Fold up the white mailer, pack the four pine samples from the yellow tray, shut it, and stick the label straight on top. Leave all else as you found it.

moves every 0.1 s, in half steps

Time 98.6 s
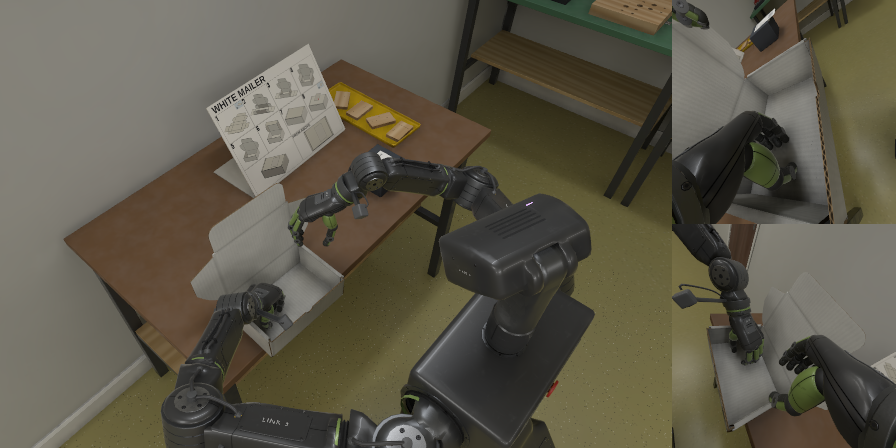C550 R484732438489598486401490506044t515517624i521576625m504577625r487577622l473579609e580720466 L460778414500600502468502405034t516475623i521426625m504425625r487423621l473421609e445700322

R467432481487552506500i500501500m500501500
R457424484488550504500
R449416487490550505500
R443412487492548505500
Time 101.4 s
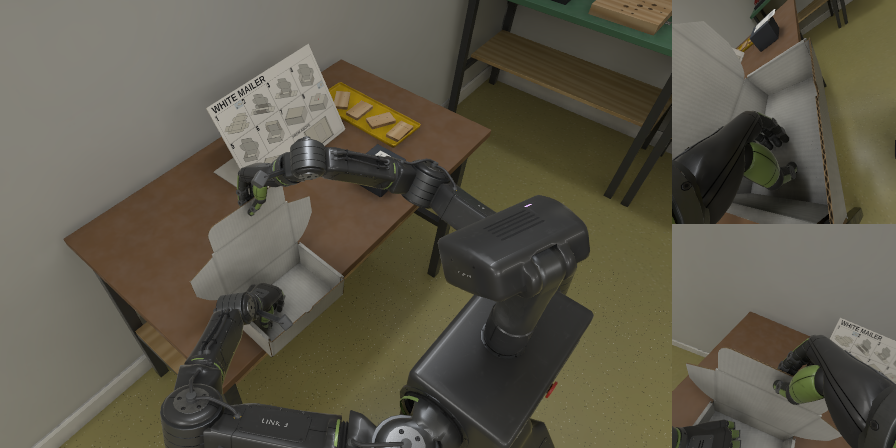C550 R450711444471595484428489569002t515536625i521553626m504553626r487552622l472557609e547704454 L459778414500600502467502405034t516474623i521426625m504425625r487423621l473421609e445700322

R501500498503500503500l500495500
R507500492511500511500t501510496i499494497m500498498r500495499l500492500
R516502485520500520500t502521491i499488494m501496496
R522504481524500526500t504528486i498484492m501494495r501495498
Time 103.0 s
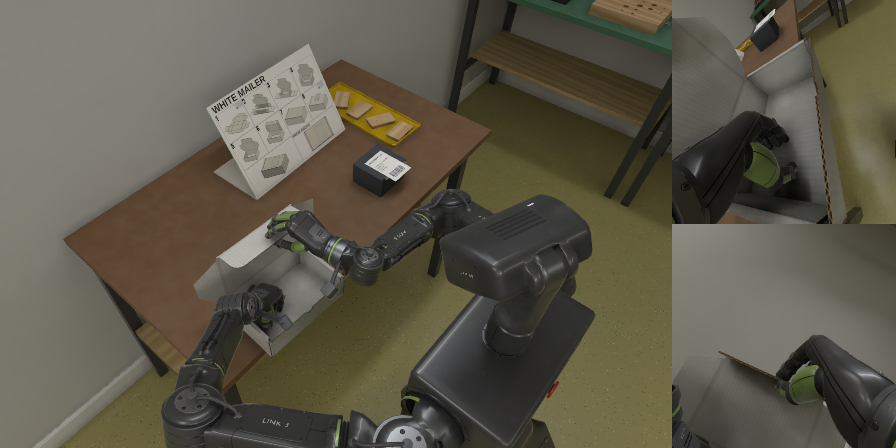C550 R464722430421552532460416537003t515535624i517553625m505555626r486555623l472552610e567730458 L460778414500600502468502405034t516474623i521426625m504425625r487423621l473421609e445700322

R510552491501502503500t501498499i499506500m500504500r500503499l500504500
R501548498499502502500t501486499i500519500m500516499r500519499l500521500
R497540503498500499500t501484499i501516500m500516498r502514498l500519500e508514497
R497520503t501484499i503513500m500515497r502511497e504500501
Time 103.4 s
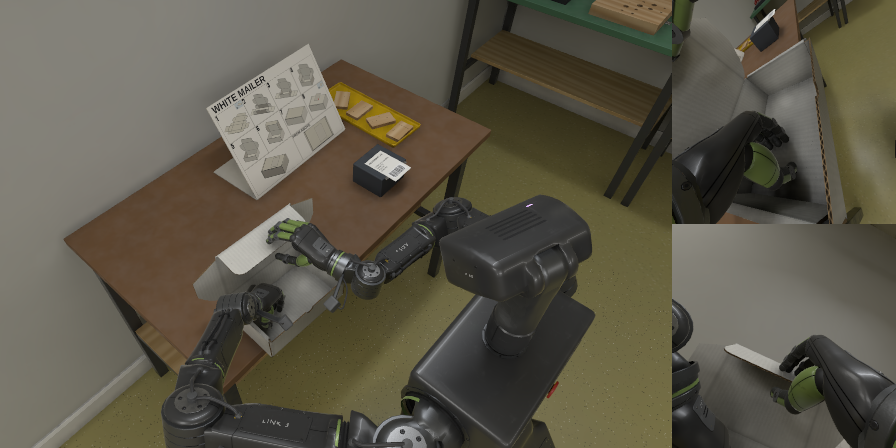C550 R465730430420550533462415536035t515521624i517569625m505574625r486575622l472570610e569735456 L460778414500600502468502405034t516474623i521426625m504425625r487423621l473421609e445700322

R499494504497500497500t500495500m499508498r503506496l501507499
R497474503493500495500t500502501m499504499r503502497
R495462502492500493500t499501501i502504500m499501501r502504498l500506500
R509456493494500493500i502504500m500498501r500500501
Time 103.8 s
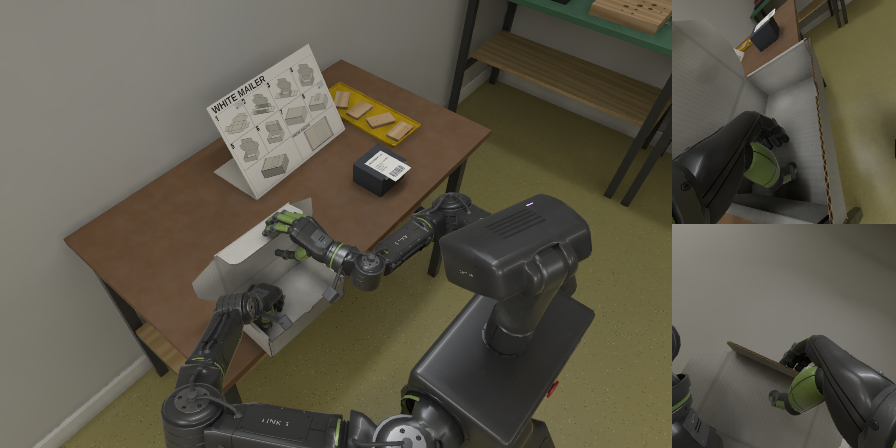C550 R464724430422554531459418539043t515519624i520575625m504579624r489579619l473577609e568732457 L459778414500600502468502405034t516474623i521426625m504425625r487423621l473421609e445700322

R526454482494500493500t500495500i502507500m500500501r498502502l500506500e489476507
R534452477494502493500i502506500r498500502e488474508
R534454479496502494500i500503500e487474506
R520472486497500497500i499500500
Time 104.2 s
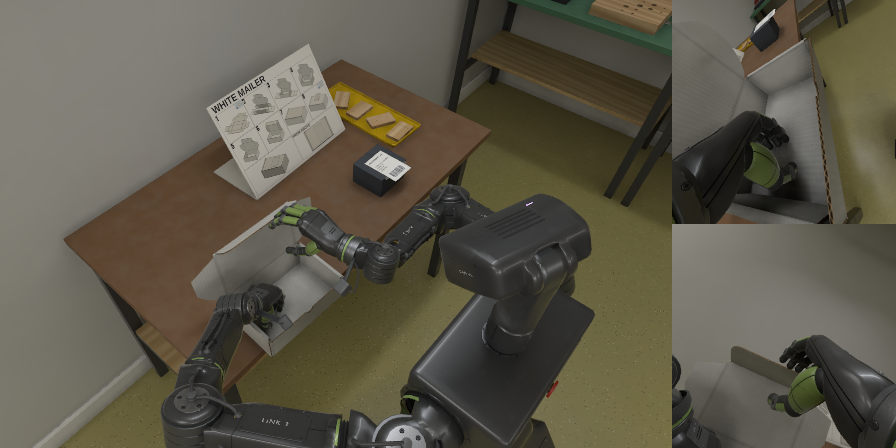C550 R471715426424558529456421542050t515515624i522581625m504579625r487580621l473581609e565727459 L459778414500600502468502405034t516474623i521426625m504425625r487423621l473421609e445700322

R506490496t500499500i499498500
hold
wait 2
L502518490
L498514495
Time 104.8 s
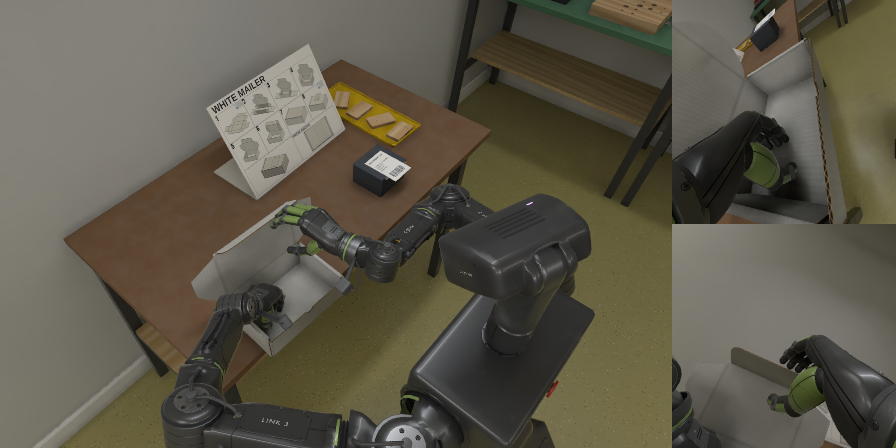C550 R471714425424559529456421543050t515514624i521580625m504579625r487580621l473581609e565727459 L459778414500600502467502405034t516475623i521426625m504425625r487423621l473421609e445700322

L485512518
R507500503499500497500 L469512544
R535516520493502485500 L460514562m500498500
R564532539486504469500 L459514568
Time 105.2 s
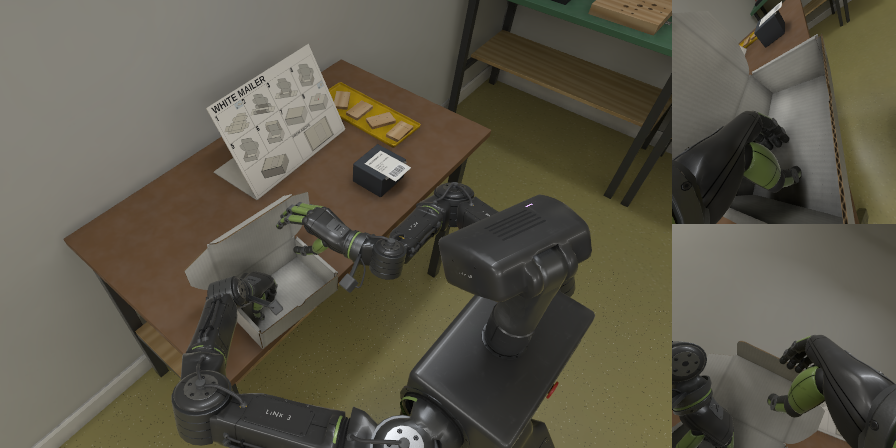C550 R476717428430565528450427546050t515514624i521580625m504579625r487580621l473581609e568726460 L453778424501600500468501405042t519483624i521426625m504425625r487423621l473421609e447704330

R578540549483504461500e569480532 L461514569t496500500
R575542552483504461500e572474529 L461514569
R569540554483504461500e573474523 L460514566
R568538553483506461500e573472521 L462514561
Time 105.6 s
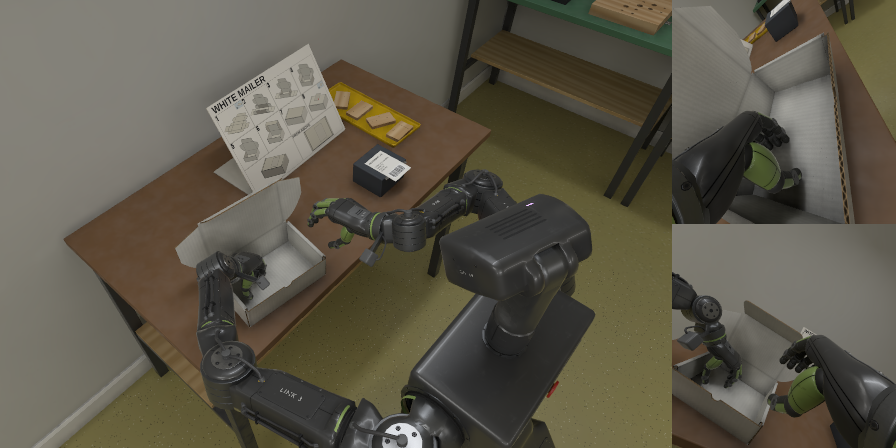C550 R493727439452586519434450556050t515514624i521579625m504579625r487580621l473581609e583722466 L445778439501600500467500405044t518485624i521427625m504424625r487423621l473421609e454710346

R572540553483506461500 L476514536
R579540551483504461500 L492506510
R589544547483504461500 L498468499501492503500
R596544540483504461500 L501422498501482503500t498498500i500497500
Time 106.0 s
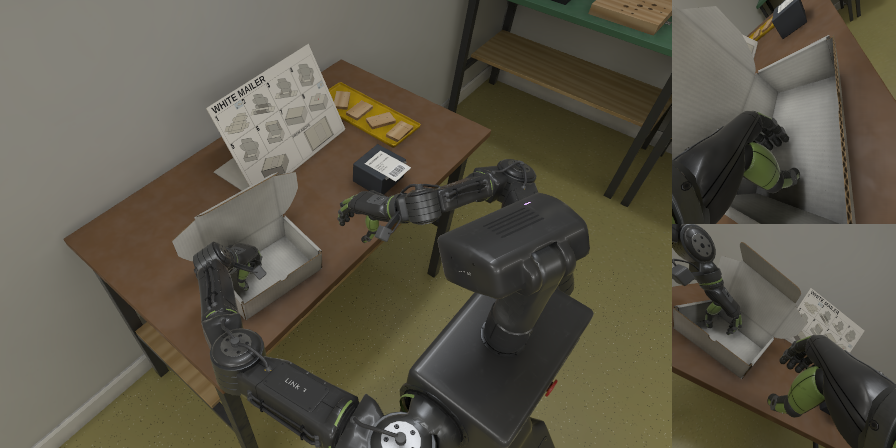C550 R509736449476596510426475563050t515514624i521579625m504579625r487580621l473581609e602717468 L443776443500600500469500405044t516483624i521425625m504424625r487423621l473421609e457711352

R605542529484504462500 L501388496502478501500t499500500i500498500m500499500e473416469
R607538517486504465500 L503386486500478500500t500501500r500499500
R570522507490504477500 L502410454502480501500
R522506500 L501444417504484500500
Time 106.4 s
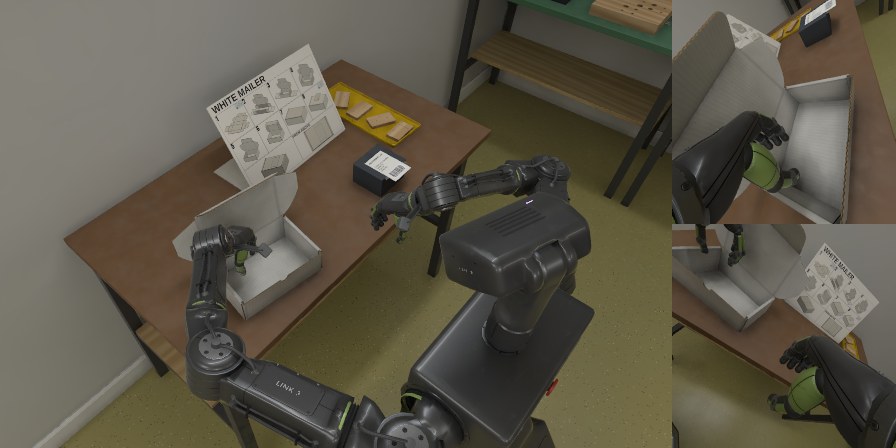C550 R531744454499600499425500566050t515514624i521579625m504579625r487580621l473581609e619711466 L444753437499600501486501401045t515483624i521423625m504423625r487422621l473421609e451693342

R497500497 L495468393504486500500
L496478387504488500500e477460386
L499482384504488500500e486468384
L503482386504488500500e494480385
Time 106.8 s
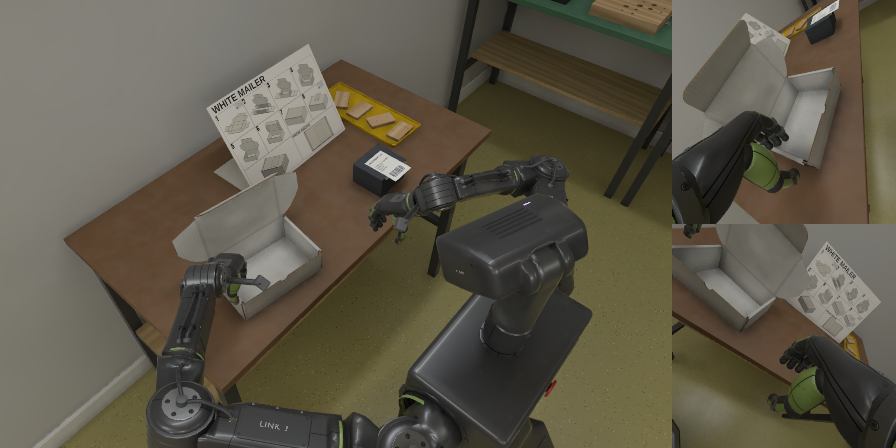C550 R530744453500600499425500566050t515514624i521579625m504579625r487580621l473581609e618711466 L443748413499600505496505400045t515484624i521423625m504423625r487422621l473421609e445684316

L504484386504490500500e503488386
L504484388504490500500
L502484387504490500500
L502484387504490500500
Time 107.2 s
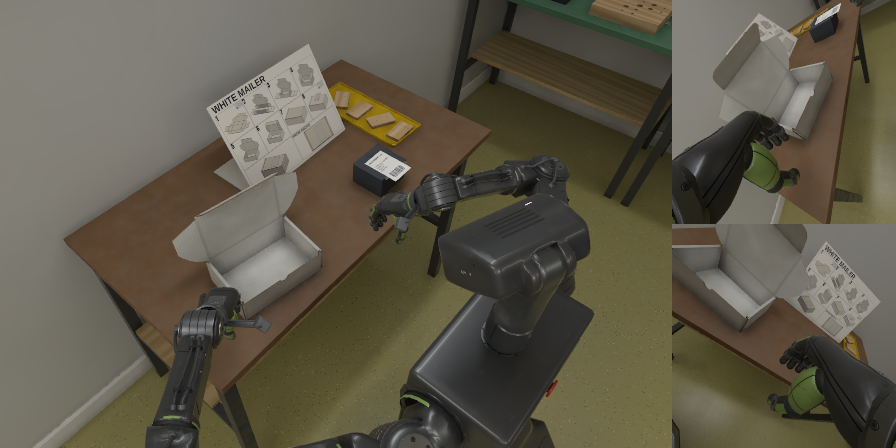C550 R530744453499600499425500566050t515514624i521579625m504579625r487580621l473581609e618711466 L443745389498600510504510401046t515484624i521423625m504423625r487422621l473421609e448683290

L499484389503488499500
L499484389503488499500
L499484389504490501500
L498482386504490501500
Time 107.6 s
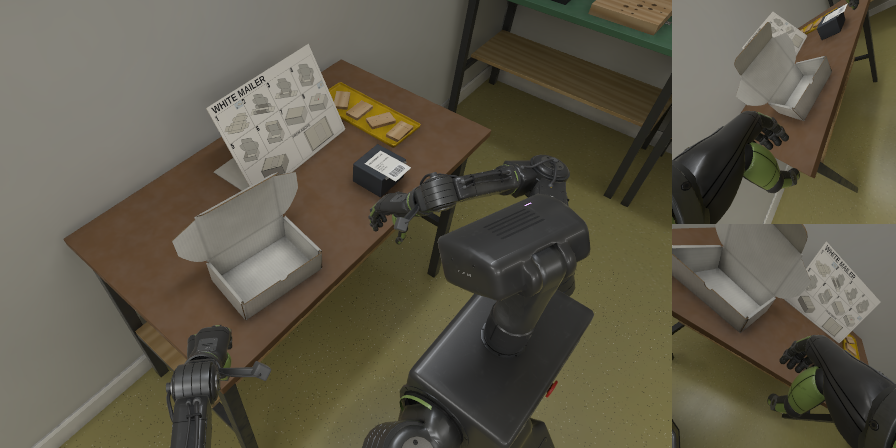C550 R530744453499600499425500566050t515514624i521579625m504579625r487580621l473581609e618711466 L443742365497599514513514402046t515484624i521423625m504423625r487422621l473421609e458691264

L500482387502490501500
L500482387503488499500
L499482389504488500500e593570428
L498482399502490501500e584570448
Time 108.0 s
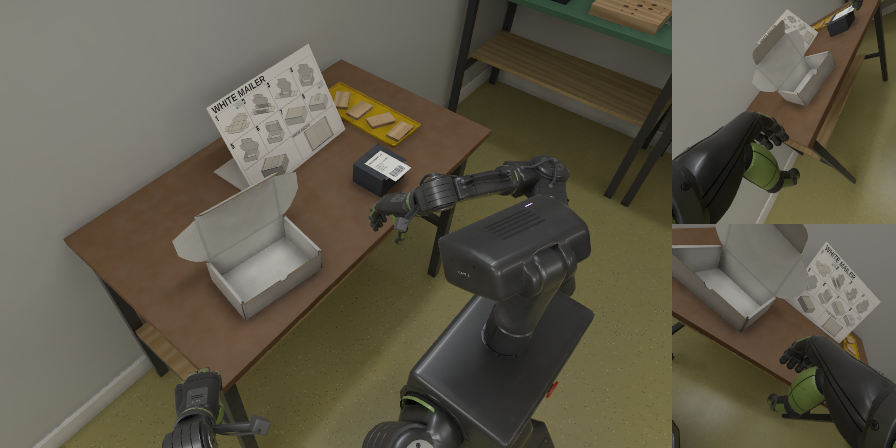C550 R530744453499600500425500566050t515514624i521579625m504579625r487580621l473581609e618712466 L443738342496598517522518404046t515484624i521423625m504423625r487422621l473421609e477705245

L498490437500496500500e551544472
hold
L498500499498500499500
L499498502
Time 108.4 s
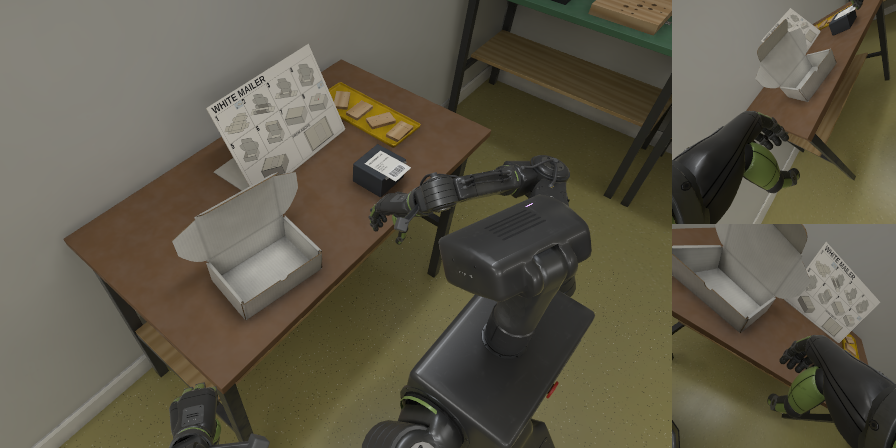C550 R530744453499600500425500566050t515514624i521579625m504579625r487580621l473581609e618712466 L443737337496598518523518404046t515484624i521423625m504423625r487422621l473421609e484711241

hold
hold
hold
L501498498
R504498501 L501496498
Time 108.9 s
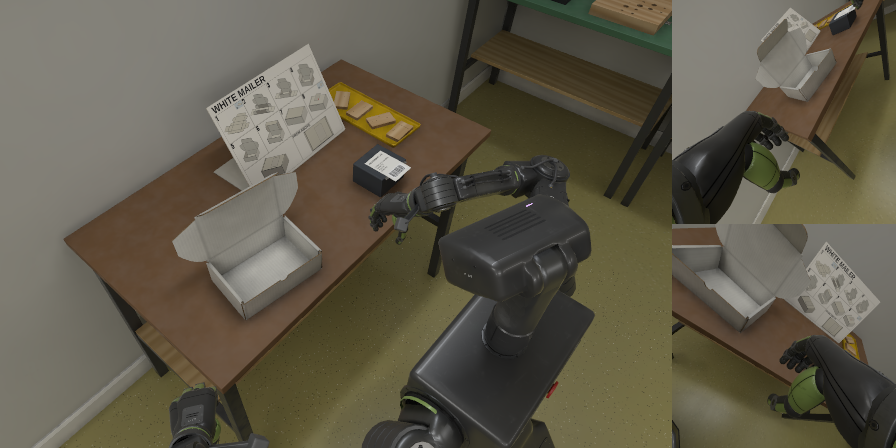C550 R530744453499600500425500566050t515514624i521579625m504579625r487580621l473581609e618712466 L443737337496598517523518404046t515484624i521423625m504423625r487422621l473421609e484711241

hold
hold
hold
B501497501
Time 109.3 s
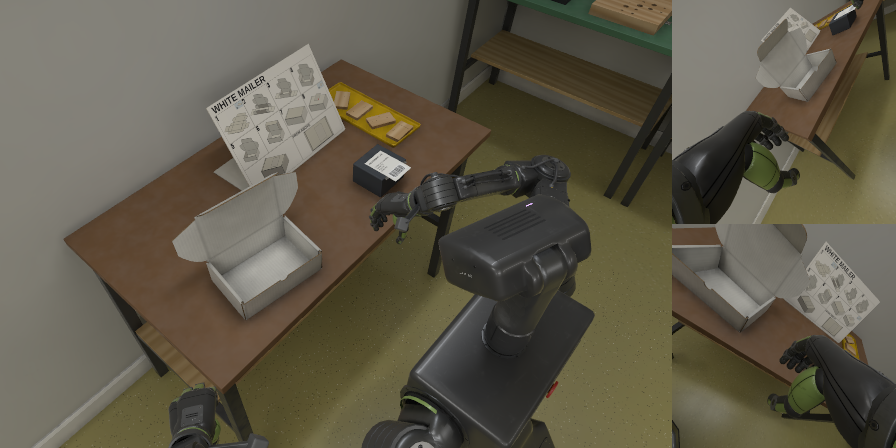C550 R530744453499600500425500566050t515514624i521579625m504579625r487580621l473581609e619711466 L443737337496598517523518404046t515484624i521423625m504423625r487422621l473421609e484711241

B503490506
B507480513
B511470520
B515461526
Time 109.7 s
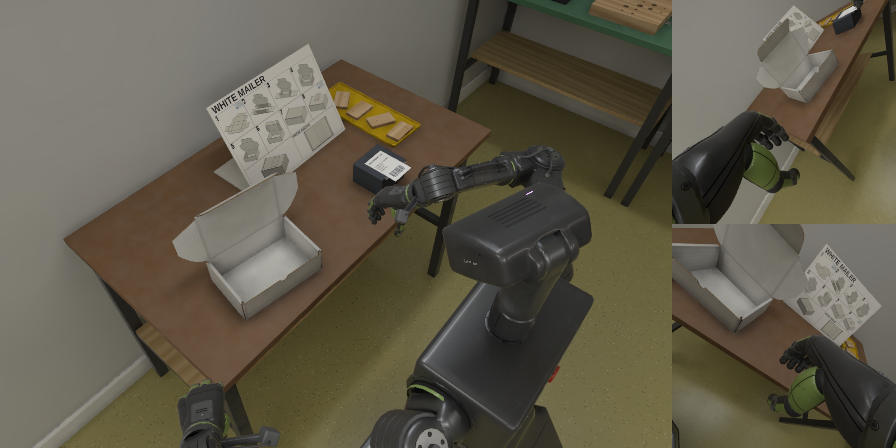C550 R529744461500600500422500563050t515514624i521579625m504579625r487580621l473581609e618711475 L447737340495598517528518406046t515484624i521423625m504423625r487422621l473421609e490711246

B519453531
B521446535
B523441538
B524439541
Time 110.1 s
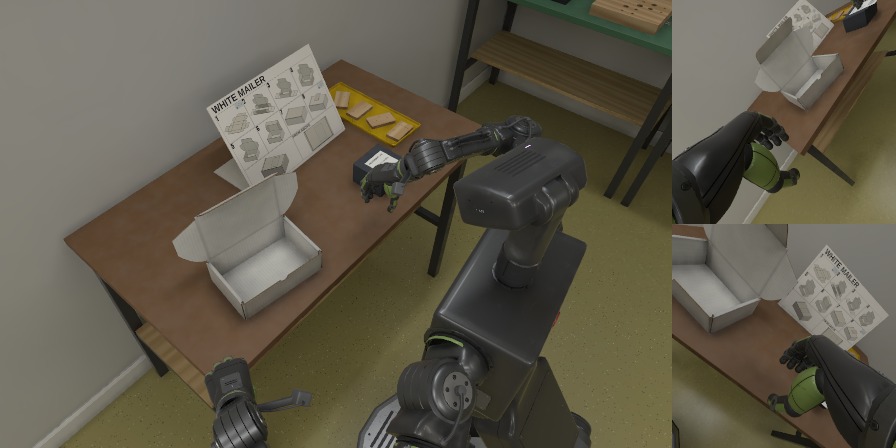C550 R525744481499600500416500554050t515514624i521579625m504579625r487580621l473581609e612711503 L456737352493598516538518409046t515484624i521423625m504423625r487422621l473421609e509711262

B525438542
B524438541
B523441538
B521446535
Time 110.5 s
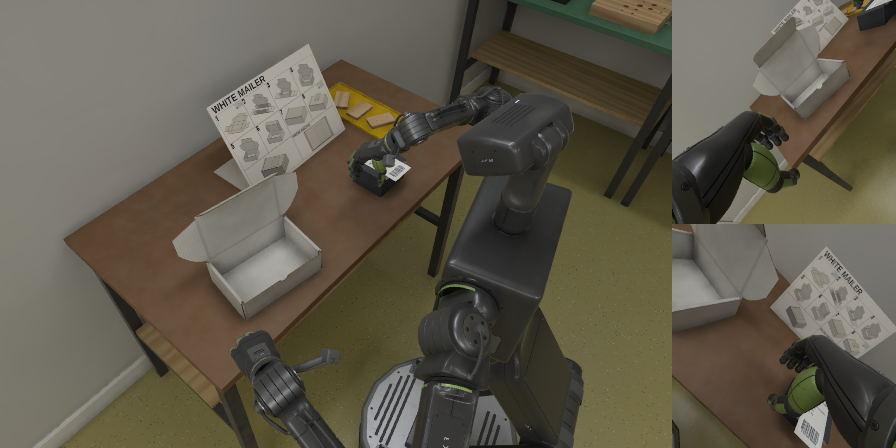C550 R519744499499600499411500545050t515514624i521579625m504579625r487580621l473581609e600711534 L464737364492598515547518414046t515484624i521423625m504423625r487422621l473421609e528711282

R500498496 B519452532
B516459528
B512468522
B508477515
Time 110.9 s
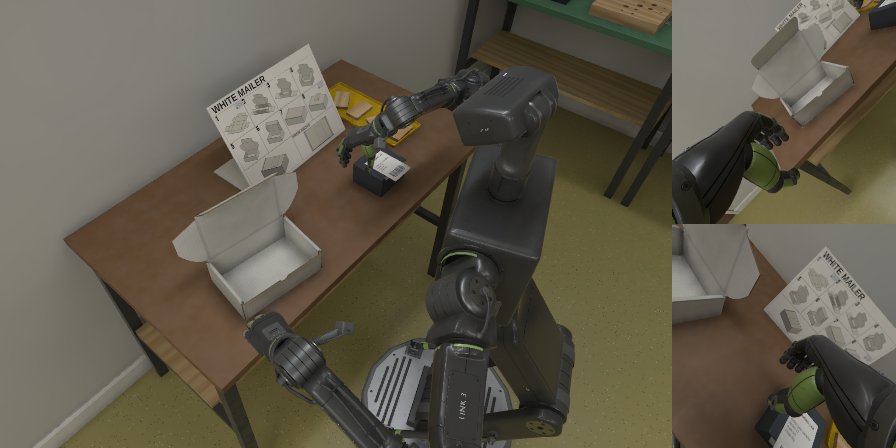C550 R512744513500600499407500537050t515514624i521579625m504579625r487580621l473581609e590711555 L469737374490598514554517418046t515484624i521423625m504423625r487422621l473421609e540711297

B504488508
hold
hold
hold
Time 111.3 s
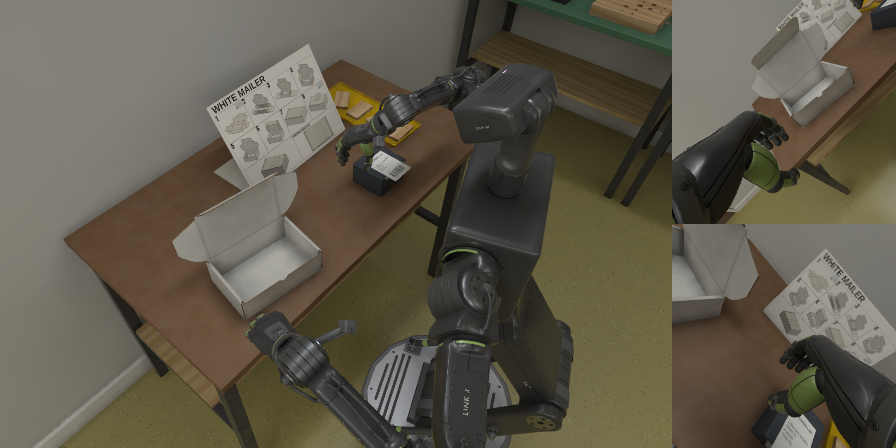C550 R511744514500600499407500536050t515514624i521579625m504579625r487580621l473581609e589712558 L470737375490598515555518419046t515484624i521423625m504423625r487422621l473421609e542711300

hold
hold
R519508546500488500500t500496500i500504500m500504500r500504500l500504500
R538512585500476500500t500494500i500506500m500506500r500506500l500506500
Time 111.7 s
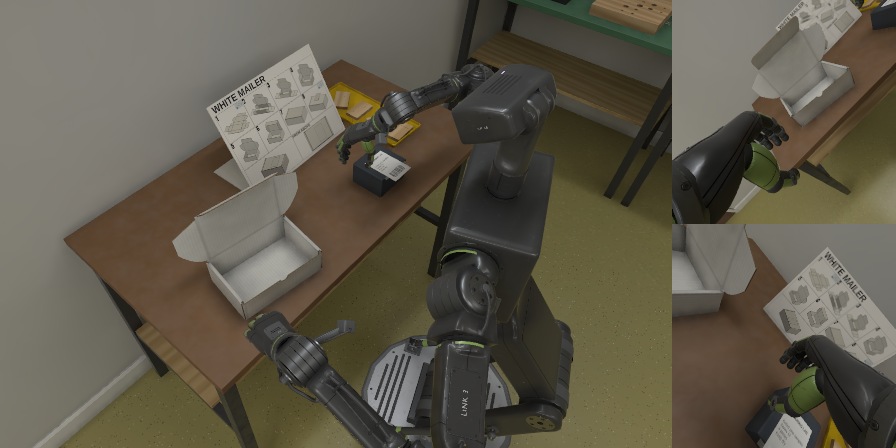C550 R513745520500600500405500530053t515513624i521581625m504581625r487581621l473584609e594710558 L470737375490598515555518419046t515484624i521423625m504423625r487422621l473421609e542711300

R561512594500472500500t500493500i500507500m500507500r500507500l500507500
R573512583499470502500
R575512579499470502500t500494500i500506500m500506500r500506500l500505499
R572512581500472500500t500495500m500505500
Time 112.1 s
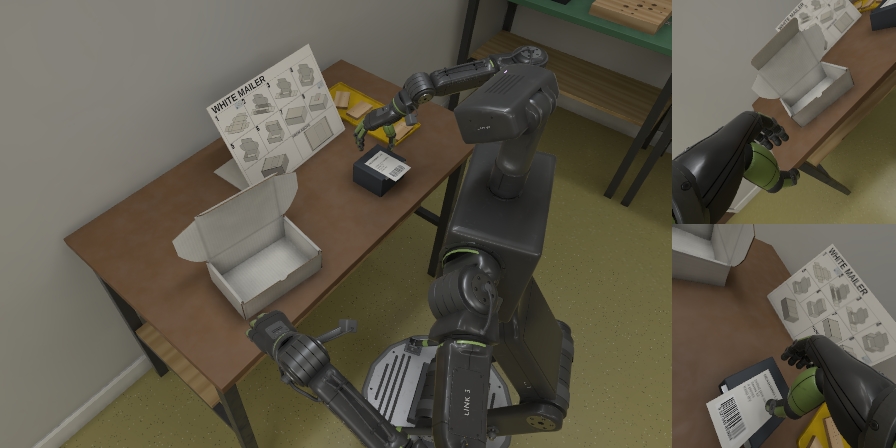C550 R528748539500600499400500509068t515506624i521589625m504588625r487589621l473590609e624693553 L470737375490598515555518419046t515484624i521423625m504423625r487422621l473421609e542711300

R569512584500472500500t500492500i500507500m500508500r500507500l500506498e573450459
R567512587500472500500t500495500m500505500e554464465
R564512586499472502500t500492500i500507500m500507500r500508500l499507497e535482475
R564512586500470500500i500505500m500505500e525498484
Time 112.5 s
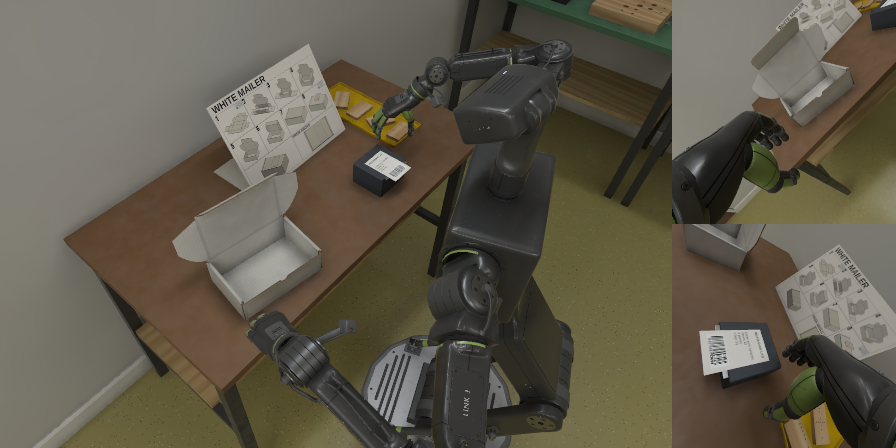C550 R541751555500600499400500491081t515499625i521595625m504595625r487595621l473596607e636685545 L470737375490598515555518419046t515484624i521423625m504423625r487422621l473421609e542711300

R564510586500470500500t500493500i500507500m500508500r500508500l499506497e515514493
R561510587500468500500t500495499
R545514585500462500500t500495499i500505499m500506500r500505500l500504498
R528520579501456498500
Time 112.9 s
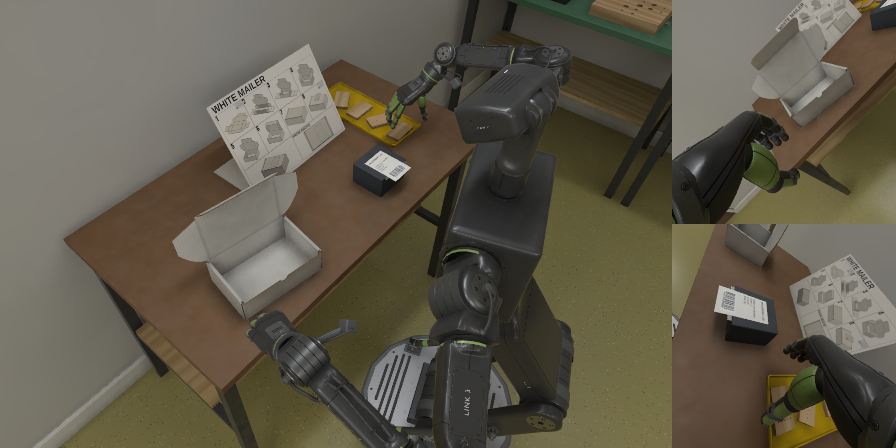C550 R554754576499600499407499463096t515490624i521603625m504603625r487604621l472603603e637689546 L470737375490598515555518419046t515484624i521423625m504423625r487422621l473421609e542711300

R509526574503446499500
R495532569503440499500
R485532563503440499500
R482530559503442499500
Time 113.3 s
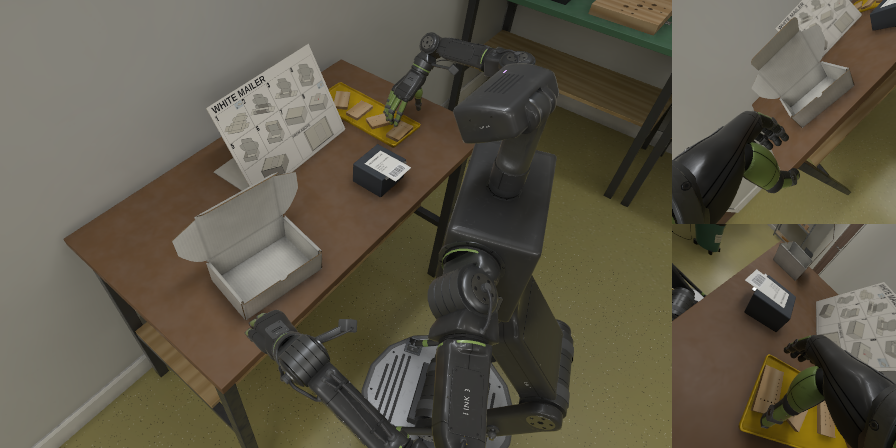C550 R554761591499600499430499428096t515489624i521604624m504604625r487604621l472603603e618699555 L470737375490598515555518419046t515484624i521423625m504423625r487422621l473421609e542711300

R486520537501460498500
hold
hold
hold
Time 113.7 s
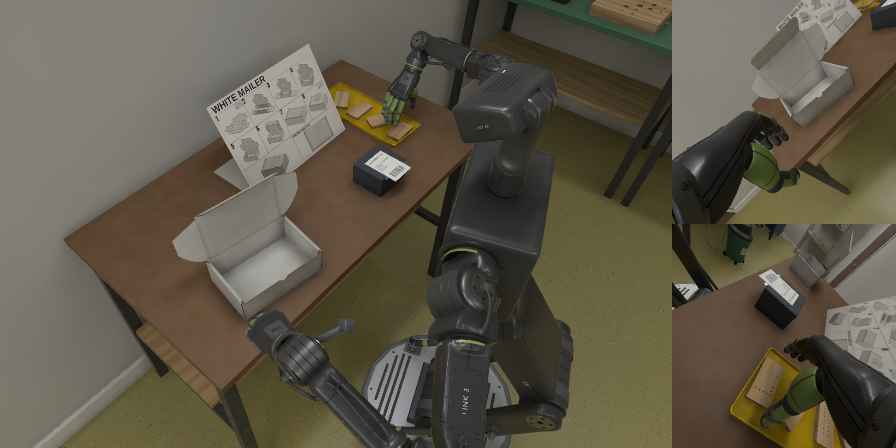C550 R552763594500600499440499420096t515489624i521604624m504604625r487604621l472603603e607703558 L470737375490598515555518419046t515484624i521423625m504423625r487422621l473421609e542711300

hold
hold
hold
R497498497
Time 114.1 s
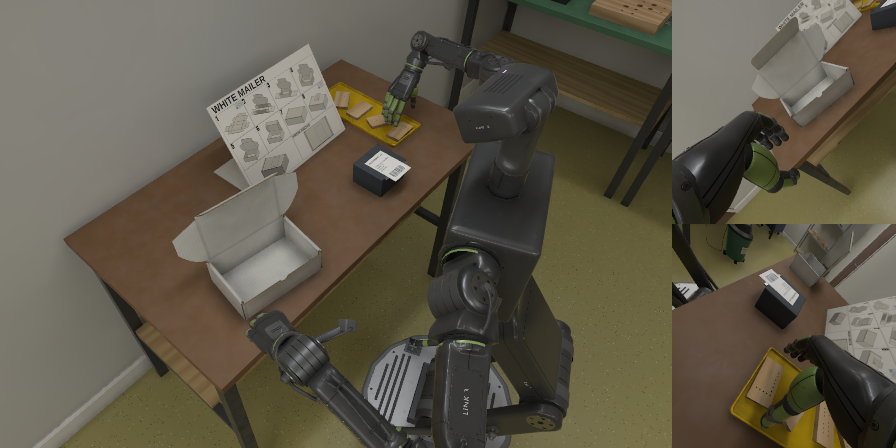C550 R552763594500600499440500420096t515489624i521604624m504604625r487604621l472603603e607703558 L470737375490598515555518419046t515484624i521423625m504423625r487422621l473421609e542711300

hold
hold
hold
R497542492500502500500
